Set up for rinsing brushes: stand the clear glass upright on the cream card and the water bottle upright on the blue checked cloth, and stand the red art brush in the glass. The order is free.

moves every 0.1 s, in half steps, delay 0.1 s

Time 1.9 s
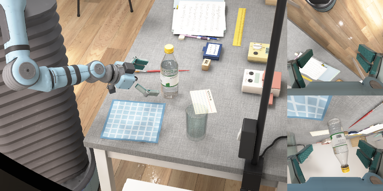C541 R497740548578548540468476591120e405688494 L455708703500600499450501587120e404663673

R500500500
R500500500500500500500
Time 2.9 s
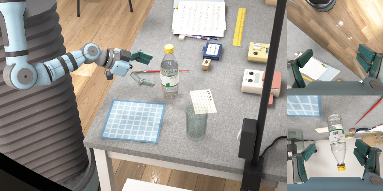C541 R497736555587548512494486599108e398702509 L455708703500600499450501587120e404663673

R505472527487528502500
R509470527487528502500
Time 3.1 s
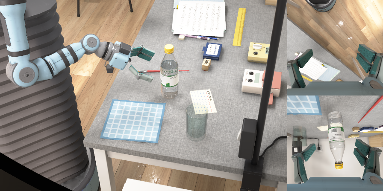C541 R497734556587548504501491600108e396707520 L455708703500600499450501587120e404663673

R512470526487524502500
R509480516490516503500
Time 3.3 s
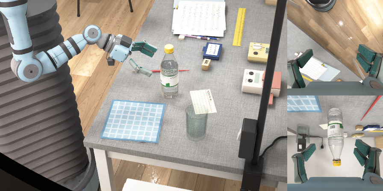C541 R498731559587549493511495599108e397710531 L455708703500600499450501587120e404663673

R504492506
hold
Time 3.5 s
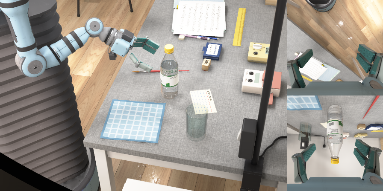C541 R499729561585550485518500598108e398711539 L455708703500600499450501587120e404663673

hold
hold
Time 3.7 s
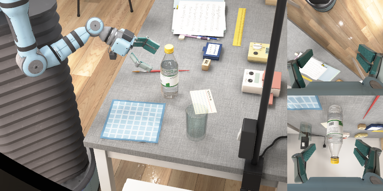C541 R499729561585550484518500598108e398711539 L455708703500600499450501587120e404663673

hold
R523516496
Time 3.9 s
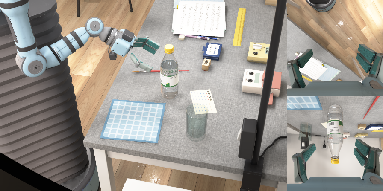C541 R499729561585550485518500598108e398711539 L455708703500600499450501587120e404663673

R546532489501498498500
R561544484
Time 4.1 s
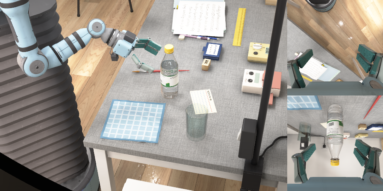C541 R502731560586549485518500598108e400711539 L455708703500600499450501587120e404663673

R560546486
R551540489
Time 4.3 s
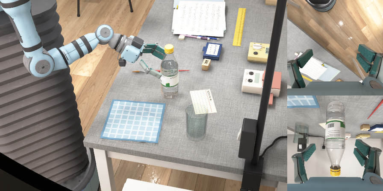C541 R509736559586549485518499598108e405711537 L455708703500600499450501587120e404663673

R537530492499500502460
R518516496500500500460
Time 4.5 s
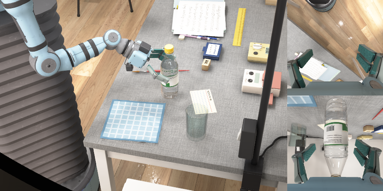C541 R514740558586549485518499598108e410710537 L455708703500600499450501587120e404663673

R506504500500498500460
R500500500500498500460
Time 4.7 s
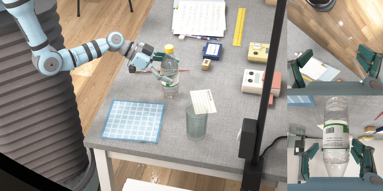C541 R516741557586549485518500598093e412710538 L455708703500600499450501587120e404663673

R498500499500500500469
hold
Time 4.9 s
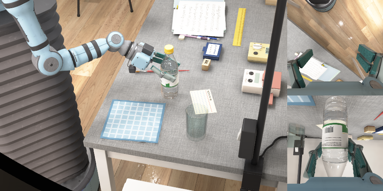C541 R516741558586549485517500599062e412710538 L455708703500600499450501587120e404663673

R500498500
R500484500
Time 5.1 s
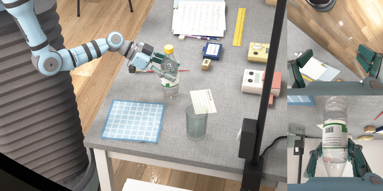C541 R515741558586548485517500598059e412710538 L455708703500600499450501587120e404663673

R500466500
R498452499
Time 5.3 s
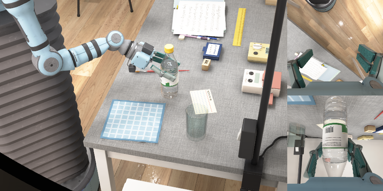C541 R515739557586549485517500598059e412710537 L455708703500600499450501587120e404663673

R498446499
R498460499501500498500
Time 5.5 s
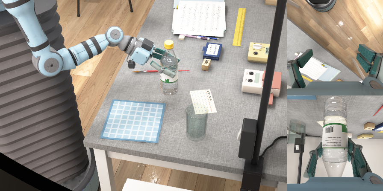C541 R515735557586550485517500598059e412709536 L455708703500600499450501587120e404663673

hold
hold
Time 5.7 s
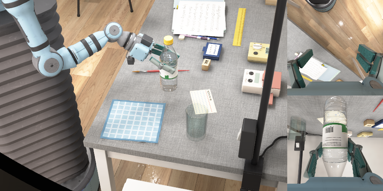C541 R515732557586549485517499598059e413709535 L455708703500600499450501587120e404663673

hold
hold
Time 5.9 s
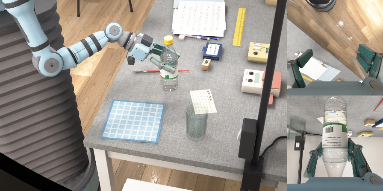C541 R515732557586549485517499598059e413709535 L455708703500600499450501587120e404663673

hold
R498494499
